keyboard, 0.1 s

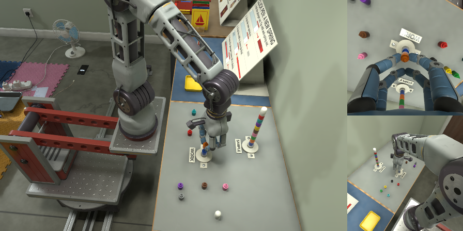R 127 698 513, 0 100 0, -31 0 95, 12, tips 18 -14 146, 18 14 146, -18 6 144, -18 -6 144. Camera 771, 0 74 68, 100 0 0

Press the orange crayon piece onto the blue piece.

> f3 w1 x12
